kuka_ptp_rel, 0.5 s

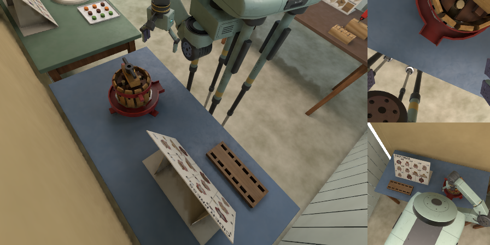R joints 84 113 -35 134 -33 107 35, 409 -6 327, 0 0 -100, 58 -82 0, 120. Torso joints 620. Base. Camera 695 585 840, -33 -39 -86, -87 48 12

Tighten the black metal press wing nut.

END
